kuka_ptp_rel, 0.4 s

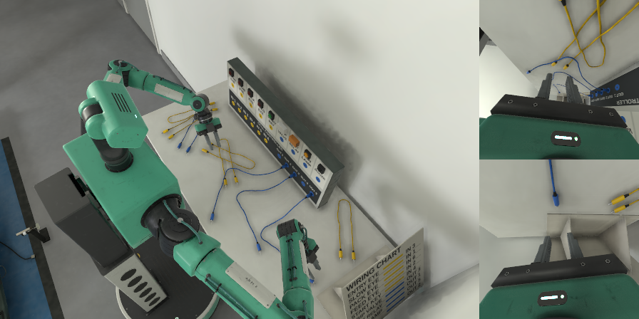R joints 78 82 -108 125 40 -94 133, 405 -543 917, 10 -64 -77, 99 16 -1, 33. L joints 68 55 -89 113 105 -53 -58, 474 135 926, -14 -63 -77, 98 -22 0, 29. Torso joints 692. Base. Camera -26 -627 2127, 37 43 -82, 77 -64 0

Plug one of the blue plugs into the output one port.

L: PTP_REL {A1 -1.24, A2 1.95, A3 1.42, A4 -2.96, A5 6.15, A6 -10.32, A7 -17.84}
L: GRIP(29.6)
